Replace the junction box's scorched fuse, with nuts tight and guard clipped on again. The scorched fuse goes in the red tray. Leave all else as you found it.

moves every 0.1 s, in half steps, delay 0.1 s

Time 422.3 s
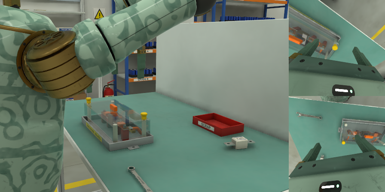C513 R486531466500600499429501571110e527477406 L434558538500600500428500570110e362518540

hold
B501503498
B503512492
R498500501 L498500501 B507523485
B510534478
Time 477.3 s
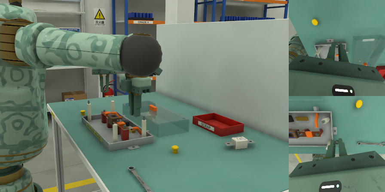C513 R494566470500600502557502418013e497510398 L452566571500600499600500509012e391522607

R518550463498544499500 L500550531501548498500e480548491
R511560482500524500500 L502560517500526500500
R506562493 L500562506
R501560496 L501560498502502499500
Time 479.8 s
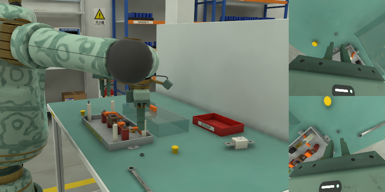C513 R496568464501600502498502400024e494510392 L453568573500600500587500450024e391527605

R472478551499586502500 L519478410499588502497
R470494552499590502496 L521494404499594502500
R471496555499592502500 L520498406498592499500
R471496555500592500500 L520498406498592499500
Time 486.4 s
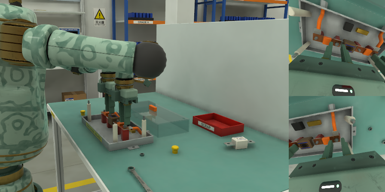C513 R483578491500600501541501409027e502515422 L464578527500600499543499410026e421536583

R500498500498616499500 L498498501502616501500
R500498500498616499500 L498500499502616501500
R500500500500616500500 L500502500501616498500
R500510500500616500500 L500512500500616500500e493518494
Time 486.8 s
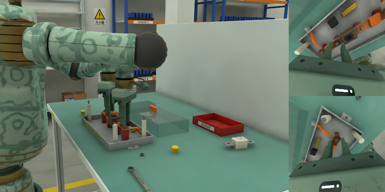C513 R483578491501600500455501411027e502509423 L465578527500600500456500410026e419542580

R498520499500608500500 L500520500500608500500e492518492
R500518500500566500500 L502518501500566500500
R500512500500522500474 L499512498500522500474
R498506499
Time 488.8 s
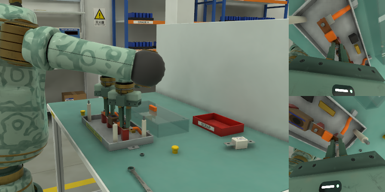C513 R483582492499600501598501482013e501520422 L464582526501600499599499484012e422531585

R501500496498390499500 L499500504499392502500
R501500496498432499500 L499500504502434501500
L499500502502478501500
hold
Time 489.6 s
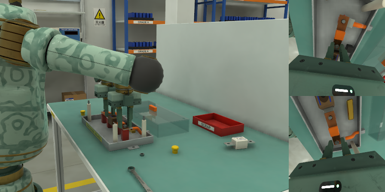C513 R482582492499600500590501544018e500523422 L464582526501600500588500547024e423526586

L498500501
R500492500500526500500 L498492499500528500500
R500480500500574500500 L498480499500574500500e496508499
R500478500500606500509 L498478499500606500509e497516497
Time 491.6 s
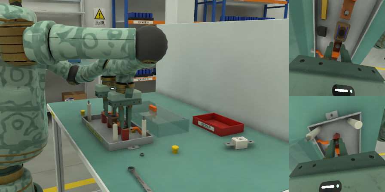C513 R482582491501600500410501456013e503506425 L465582527499600500411499454012e417548577

hold
R498500499500472500500 L501498502501472498500
R500500500500426500500 L501498502501424498500
R498500499500394500500 L501498502501392498500e506474516
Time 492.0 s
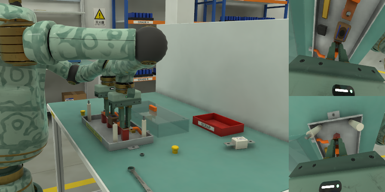C513 R482582491501600500419501441013e503506425 L465582527500600500420500440012e417547577

R498500499500384500500 L501500502500382500500
R498500499500382500500 L501500502500382500500
R499500498500384500500 L501500502502382501500e507472512
R499500498500384500500 L501500502502382501500
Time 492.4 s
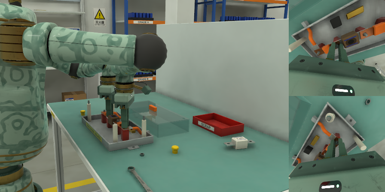C513 R483582491500600501494501400013e502510424 L464582527500600499495499400012e419541581

R499500498500382500500 L501500502502380501500
R499500498498382499500 L501500502500380500500e508472510
R499500498498384499500 L501500502500382500500
R499500498499384502500 L501500504502382501500
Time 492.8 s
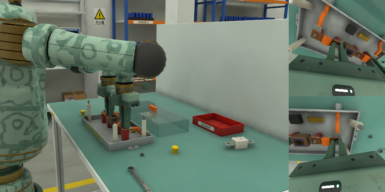C513 R483582492500600501574501433013e502515423 L464582526500600499575499434012e420535583

R499500496499384502500 L501500504502380501500e506474508
R499500496500384500500 L501500504502380501500
R501500496498382499500 L501500504500382500500
R501500496498408499500 L499500504500408500500
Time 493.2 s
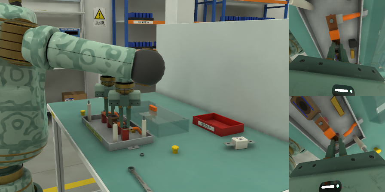C513 R482582492499600501599501516013e501519422 L464582526501600499598500517012e422529585

R501500496498458499500 L499500504502456501500
L499500504502488501500
hold
hold
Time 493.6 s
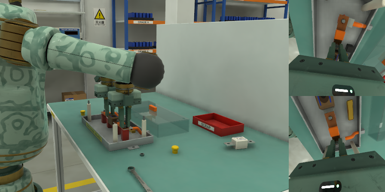C513 R482582492499600500589501545013e501521422 L464582526501600499589500546012e423526586

R501500496500500500514 L499500504502498501514
R501500496500500500505 L499500504502498501505
hold
L500498500500500500500
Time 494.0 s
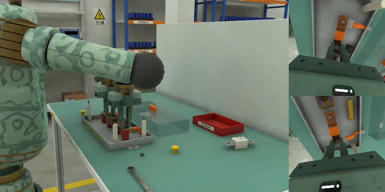C513 R483582492499600500589501545018e501521421 L464582526501600500589499546017e423526586

R500492500498528499500 L500492500500526500500e498508499
R500480500498574499500 L498482499500574500500e498510499
R498478499500606500509 L496480499500606500509e499512498
R498484499500616500500 L498486499500616500500e497518495
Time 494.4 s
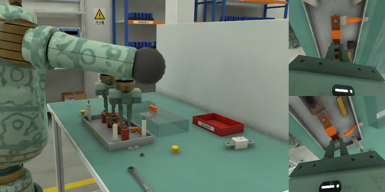C513 R483579492499600500600501509019e501518422 L464579526501600499599499510017e423527586

R498492499500616500500 L500492500500616500500e496524493
R500496500500616500500 L500498500502616499500e494528490
R500498500500616500500 L499500498502616499500
R498500499498616499500 L499500498500616500500
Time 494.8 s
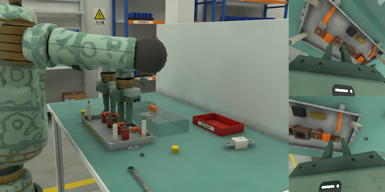C513 R483578491499600501569501428027e502512422 L464578527500600500570500429026e421532584

R498500499498616499500 L500500500500616500500e493534488
R500498500500616500500 L500500500500616500500
R500498500500616500500 L498500499500616500500
R500498500500616500500 L498498499501616498500e492532483
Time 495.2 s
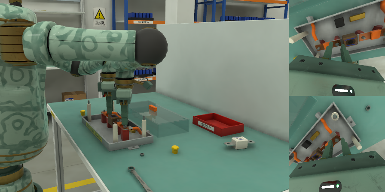C513 R483578491500600501487501401027e503507424 L465578527500600500488500401026e420539582

R500504500500616500500 L500504500501616498500
R498516499500616500500 L500518500502616501500e489530485
R498520499500590500500 L498522499502590501500
R498514499500542500500 L498514499500542500500
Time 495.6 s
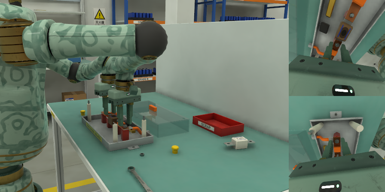C513 R482581491501600500413501451027e503503426 L465581527500600500413500450026e418547578

R498506499500510500474 L500508500500510500474
hold
R500500500
L500498500501498498500
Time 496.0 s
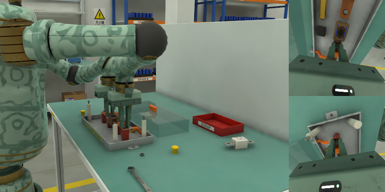C513 R482582491501600500410501455013e503503426 L465582527499600500411499454012e417548577

R498500499500472500500 L500498500501472498500
R498500499500426500500 L500498500501424498500
R499500498500394500500 L500498500500394500500e506476516
R499500498500384500500 L502498501500384500500
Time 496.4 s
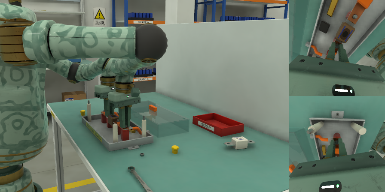C513 R482582491501600501441501419013e503506425 L465582527500600500443500418012e418545579

R499500498500382500500 L502498501500382500500
R499500498500382500500 L501498502500382500500e507472514
R499500498498382499500 L501498502500384500500
R499500498498382499500 L501498502500384500500
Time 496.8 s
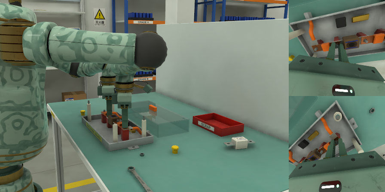C513 R483582492500600501527501404013e502510424 L464582527500600499528499404012e420538582

R499500498500382500500 L503498505502382501500e508472510
R499500498499384502500 L501498504502382501500
R499500498498384499500 L501498504502382501500
R501500498500382500500 L501498504502382501500e506472508
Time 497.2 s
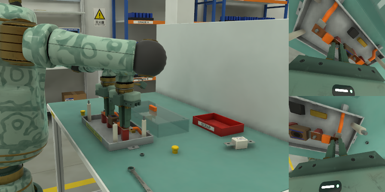C513 R483582492499600501587501451013e502514423 L464582526500600499588499452012e421534584

R501500496499382502500 L501498504502382501500
R501500496498382499500 L501498504502382501500
R501500496498410499500 L498498506502410501500
R501500496500458500500 L498498506502458501500
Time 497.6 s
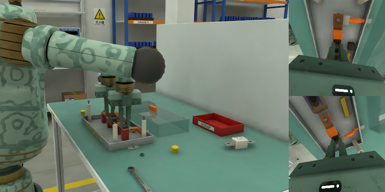C513 R482582492499600500594501535013e501518422 L464582525501600499593499537012e422528585

hold
R501500496498498499500
hold
hold
R501500496498500499514 L498498506502500501514
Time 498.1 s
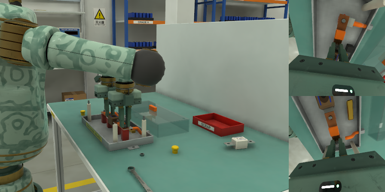C513 R482582492499600500589501545013e501519422 L464582525501600499589499546012e423526585

R501500496498500499505 L498498506502500501505
L498498501
hold
R498492499501526498500 L498492499500526500500e498508499
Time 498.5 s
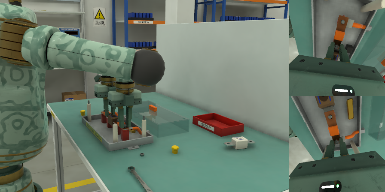C513 R483582492499600500589501545018e501519422 L464582526501600500589499546017e423526586

R498480499501574498500 L500480500500574500500e498510499
R498476499500606500509 L500478500500606500509e499510498
R500484500500616500500 L500484500502616501500e497516495
R500492500500616500500 L498492499502616501500e496524493
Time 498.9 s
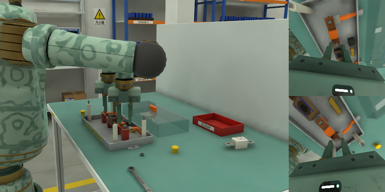C513 R483578491499600500599501487027e502515422 L464578527501600499599499488026e422528585

R500496500500616500500 L499496498500616500500e496528491
R498498499500616500500 L499500498500616500500
R498500499500616500500 L498500499500616500500
R500500500500616500500 L500498500501616498500e493532488
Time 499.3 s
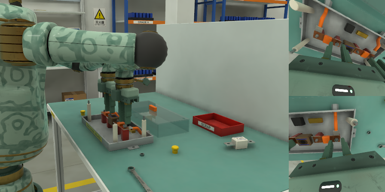C513 R483578491500600501551501414027e502509423 L464578527500600499553500415026e421534584

R500498500500616500500 L500500500501616498500
R500498500500616500500 L498500499502616501500e494534484
R498498499500616500500 L499498498502616501500
R499504498500616500500 L501506498500616500500e493524488
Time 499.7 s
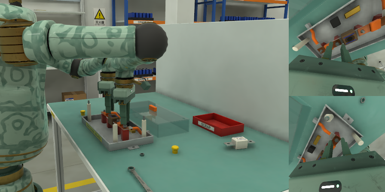C513 R483578491501600501465501406027e503504424 L465577527500600500466500406026e420541581

R500516500499616502500 L500516500500616500500e490522491
R499520502499590502500 L500520500501590498500e491516496
R498514499500542500500 L498516499500542500500
R501506498500510500474 L498508499500510500474
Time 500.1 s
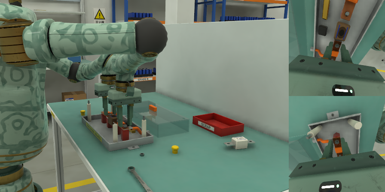C513 R482581491500600500411500454027e503501426 L465581527500600500412500453026e418545578

R498502499
R498500499
hold
R498500499500472500500 L500500500500472500500
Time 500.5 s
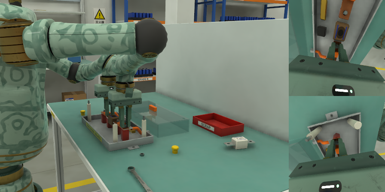C513 R482582491500600500411500455013e503501426 L465581527500600500411500454012e418546578

R498500501500426500500 L500500500500424500500
R498500501500394500500 L501500502500394500500e507474514
R498500501500384500500 L501500502500384500500
R498500499500382500500 L501500502500382500500
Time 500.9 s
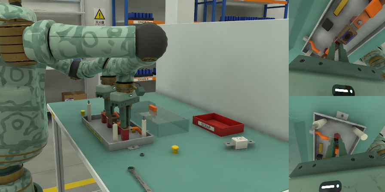C513 R483582491501600500451501413013e503504426 L465581527500600500452500412012e419542580

R496500499499382502500 L501500502500384500500e508474510
R497500497499382502500 L501500502502384501500
R497500497499382502500 L499500502502382501500
R497500495500382500500 L499500502502382499500e506476508
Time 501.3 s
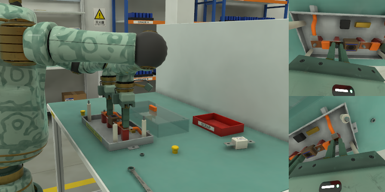C513 R483582492500600501538501407013e502509424 L464581527500600499539499408012e421536583

R497500495500382500500 L499500502502384501500
R497500495498382501500 L499500502500384500500
R497500495498382501500 L499500502500382500500
R500500494498382499500 L501500502502382501500e505476503
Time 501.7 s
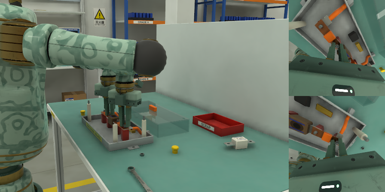C513 R483581492499600501596501472013e502514423 L464581526501600499596499473012e422530585

R500500494498382499500 L501498502502384501500
R500500494498410499500 L501498502500410500500
R502500494498458499500 L499498502500458500500
hold
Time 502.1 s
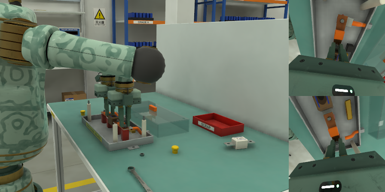C513 R482581492499600500590501543013e501518422 L464581526501600499589500545012e423525586

R502500494498498499500
hold
L499498502502500501500
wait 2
R502500494498500499514 L499498502502500501515
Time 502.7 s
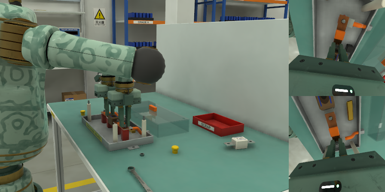C513 R482581492499600500589501545013e501518422 L464581526501600499589500546012e423524586

R502500494498500499505 L499498502502500501505
hold
L500500500
R500492500500526500500 L498494499500528500500
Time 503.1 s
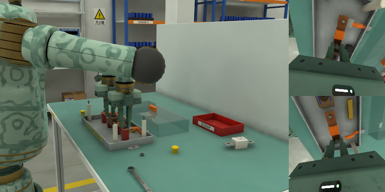C513 R483582492499600500589501545018e501518422 L464581526500600500588500547017e423524586

R498480499500574500500 L498482499500576500500
R496478499500606500509 L498478499500606500509e496514499
R496486499500616500500 L498484499500614500500e497524497
R500492500500616500500 L498492499500616500500e495526495
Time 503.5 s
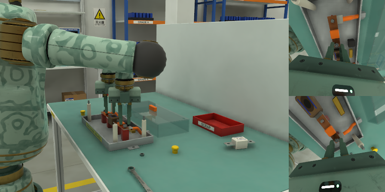C513 R482579491499600500600501498018e502514422 L464578526500600500600500499026e423525586

R500496500500616500500 L501496498501616498500e496526493
R500498500500616500500 L501498498501616498500
R500498500500616500500 L498500499500616500500e494532490
R501498498500618500500 L500500500502616501500
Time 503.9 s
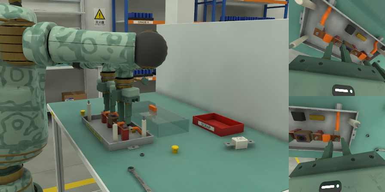C513 R483578491500600501551501414027e503507424 L464577527500600500553500415026e421533584

R501500498500616500500 L500500500501616498500
R500498500500616500500 L498500499500616500500e491534485
R499498502499616502500 L498500499500616500500
R498506499499616502500 L500506500501616498500
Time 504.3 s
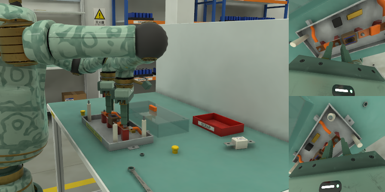C513 R483578491501600501475501403027e503503424 L465577527500600500477500403026e420538582

R498516499498616499500 L500518500501616498500
R498520499498590499500 L500520500502590501500e490526489
R500514500500542500500 L498514501502542501500
R500508500500510500474 L498508499500510500474
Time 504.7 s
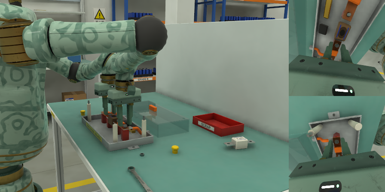C513 R482581491501600500413501452027e502500427 L465580527500600500413500450026e418545578

hold
hold
hold
R498500499500480500500 L500500500500474500500
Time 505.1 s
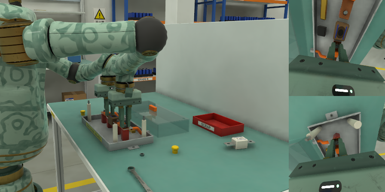C513 R482582491501600500410500456013e502500427 L465581527500600500411500454012e418546578

R498500499500446500500 L500500500500428500500
R498500499500424500500 L500498500500398500500
R498498499500416500500 L500498500500390500500e507476514
R498498499500414500500 L500498500500390500500
